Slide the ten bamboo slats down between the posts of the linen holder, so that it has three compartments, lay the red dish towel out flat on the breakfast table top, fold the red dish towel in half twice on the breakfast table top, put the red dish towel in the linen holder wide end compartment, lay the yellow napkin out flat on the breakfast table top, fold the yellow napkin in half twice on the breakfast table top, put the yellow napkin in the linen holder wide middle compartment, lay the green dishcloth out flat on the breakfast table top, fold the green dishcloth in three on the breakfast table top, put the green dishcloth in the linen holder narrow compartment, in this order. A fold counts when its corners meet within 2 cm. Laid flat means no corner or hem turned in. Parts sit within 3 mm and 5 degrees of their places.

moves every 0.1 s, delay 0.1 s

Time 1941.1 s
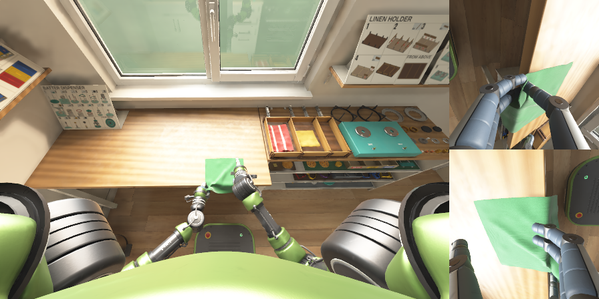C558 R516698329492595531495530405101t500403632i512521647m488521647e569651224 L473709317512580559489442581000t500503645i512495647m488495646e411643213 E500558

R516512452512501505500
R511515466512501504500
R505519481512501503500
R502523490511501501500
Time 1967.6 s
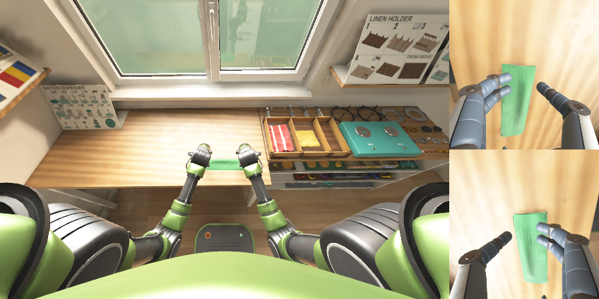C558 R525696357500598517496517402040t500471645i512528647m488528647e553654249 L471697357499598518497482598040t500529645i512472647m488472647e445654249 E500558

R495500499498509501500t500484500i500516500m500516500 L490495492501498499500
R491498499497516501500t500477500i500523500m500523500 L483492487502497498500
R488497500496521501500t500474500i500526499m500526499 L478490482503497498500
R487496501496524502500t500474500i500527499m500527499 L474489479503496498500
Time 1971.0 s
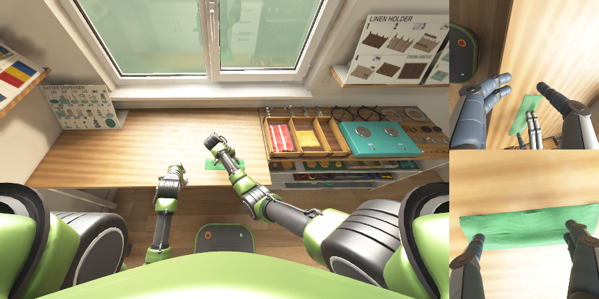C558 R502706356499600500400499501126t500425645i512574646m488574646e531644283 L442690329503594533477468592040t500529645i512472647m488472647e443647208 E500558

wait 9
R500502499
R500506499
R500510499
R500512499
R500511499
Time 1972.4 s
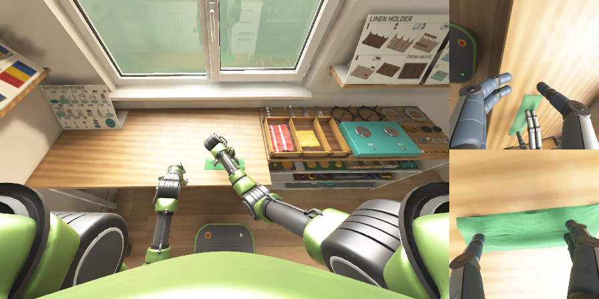C558 R502708356499600500400499501126t500425645i512574646m488574646e530644283 L442690329503594533477468592040t500529645i512472647m488472647e443647208 E500558

R500509499
R501506500500499500500
R501503500500498500500
R501502499500494500500
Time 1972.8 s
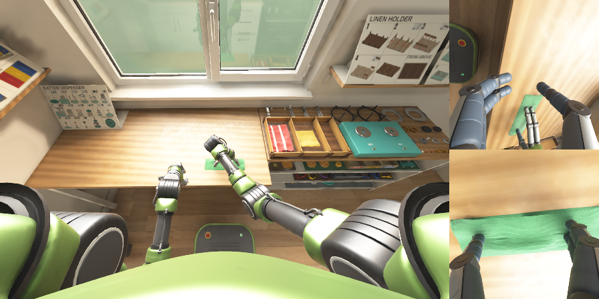C558 R502710356499600500400499501126t500424645i512574646m488574646e530643283 L442690329503594533477468592040t500529645i512472647m488472647e443647208 E500558

R502502499500491500500
R502502500500487500500t500501501
R503502500500484500500
R503502500500482501500t500502501
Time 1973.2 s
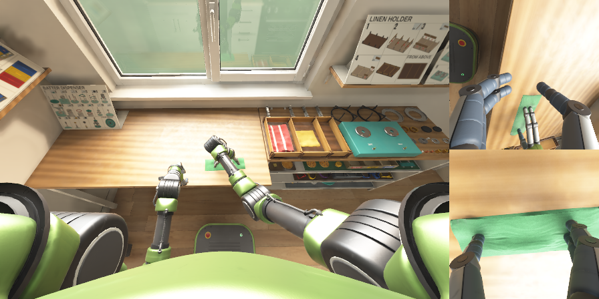C558 R502710356499600500400499491126t500424645i512574646m488574646e531644283 L442690329503594533477468592040t500529645i512472647m488472647e443647208 E500558

R503502499500481501500m500501500
R504502499500481501500
R504502499500481500500
R504502499500481500500i500499501
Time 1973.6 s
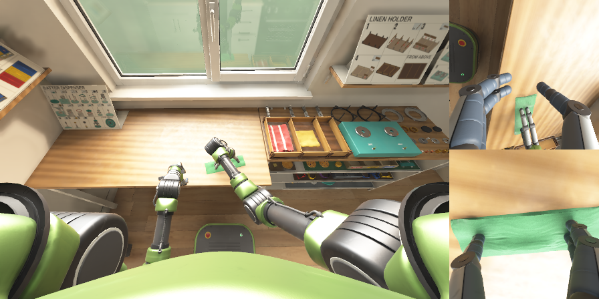C558 R502710356499600500404499472126t500424645i512574646m488574647e532645280 L442690330503594533477468592040t500529645i512472647m488472647e443647209 E500558

R504503499500481500500
R504503499500481501500
R505503499500481501500t500502500
R505503499500481501500m500499500
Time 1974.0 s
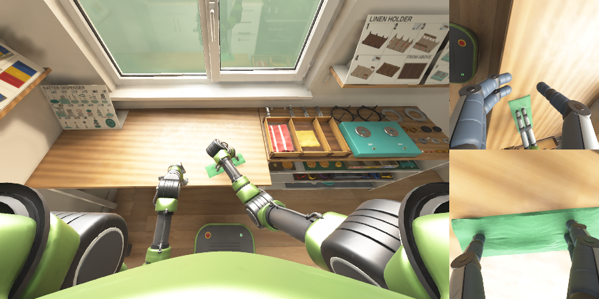C558 R503710357500600500410500456126t500425646i512575647m488575646e534647277 L442690329503594533477468592040t500529645i512472647m488472647e443647209 E500558

R505503499500481500500i500498500
R504503499500481500500i500497501m500499501
R503503498500481500500t500501501
R503502498500481500500i500497501
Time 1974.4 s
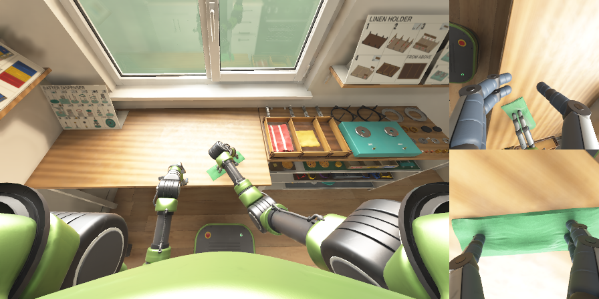C558 R504710357500600500422500437126t500425645i512575646m488575646e536649274 L442690330503594533477468592040t500529645i512472647m488472647e443647209 E500558

R504502497500481500500
R504503498500482500500i500497501
R505503497500482500500m500499500
R505503497500482500500
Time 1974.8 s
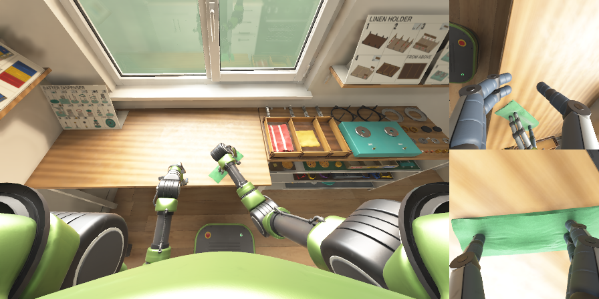C558 R505710357500600500436499423126t500425645i512574647m488574647e539650270 L442690330503594533477468592040t500529645i512472647m488472647e443647209 E500558

R505503497500481500500
R505502497500481500500
R505502498500481500500
R505502498500482500500m500499500
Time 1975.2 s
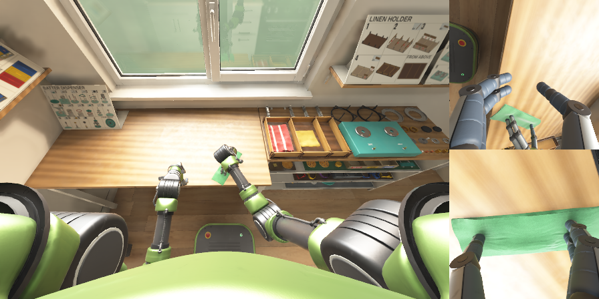C558 R506710356500600500452499412126t500425645i512574647m488574647e541651267 L442690330503594533477468592040t500529645i512472647m488472647e443647209 E500558

R504502498500482500500
R504502498500482500500
R504502498500481500500
R504502498500481500500
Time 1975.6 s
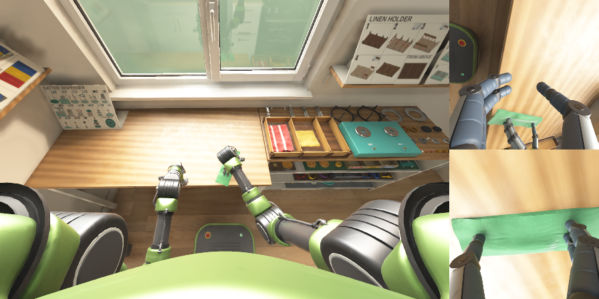C558 R507710356500600500469500405126t500425645i512574647m488573647e543652264 L442690329503594533477468592040t500529645i512472647m488472647e443647209 E500558

R504502498500482500500
R504503498500482500500
R503503498500484500500
R503503495500487500500t500501501m500501500
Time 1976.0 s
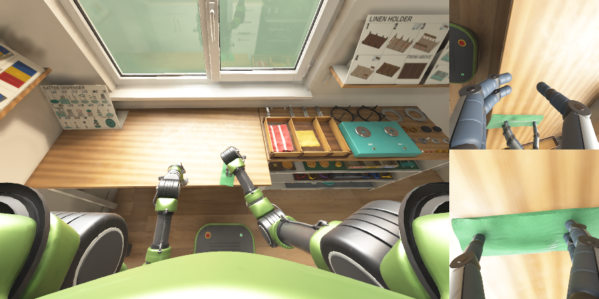C558 R508710356500600500488500401126t500425645i512574647m488573647e545653262 L442690329503594533478468592040t500529645i512472647m488472647e443647209 E500558

R502502493499490500500
R502502490500493500500
R502502489500495500500i500499501
R501502487t500503501
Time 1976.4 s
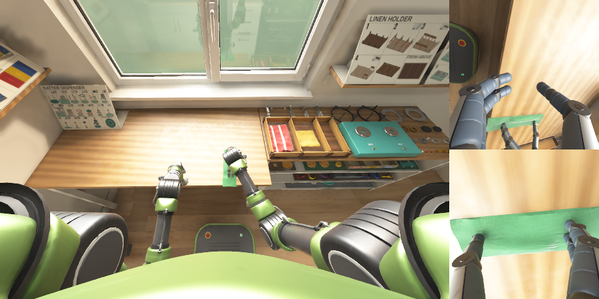C558 R508710355500600500499500400126t500424645i512573647m488574647e547653260 L442690329503594533478468592040t500529645i512472647m488472647e443647208 E500558

R501502485
R501503484i500499500
R501503483
R501503484
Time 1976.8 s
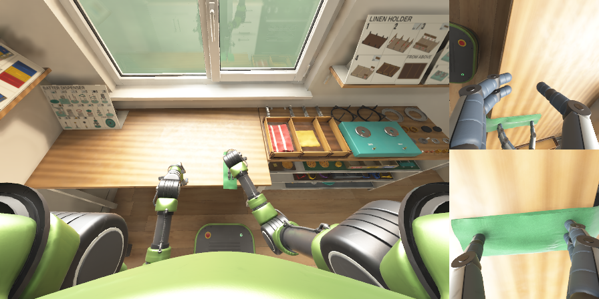C558 R508710351500600500501500400126t500425646i512573647m488574647e548654257 L442690329503594533478468592040t500529645i512472647m488472647e443647209 E500558

R501503484i500501500
R501503487
hold
R501502494
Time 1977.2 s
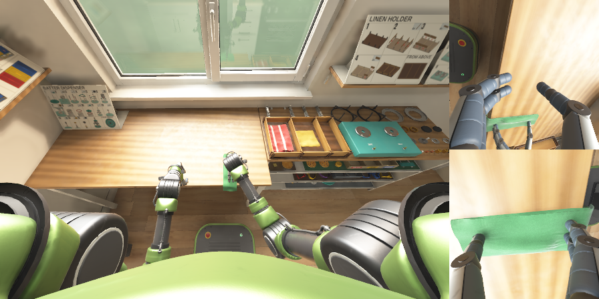C558 R508710347500600500501500400126t500425646i512574647m488574647e549654254 L442690329503594533478468592040t500529645i512472647m488472647e443647209 E500558

R501501496
R501499497
R502496497501500500500
R501491497
